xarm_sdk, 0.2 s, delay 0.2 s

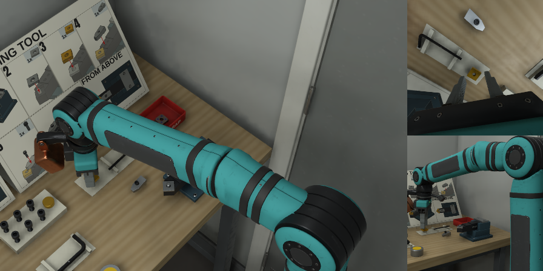R 645 -57 41, 0 0 -100, -64 77 0, 43. Camera 47 561 1351, 27 -52 -81, -86 -51 5
arm.set_servo_cartesian([645.1, -56.9, 41.3, -179.9, -0.2, -140.5])
arm.set_gripper_position(330)

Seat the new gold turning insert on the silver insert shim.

arm.set_servo_cartesian([644.0, -58.7, 33.8, -180.0, -0.1, -141.2])
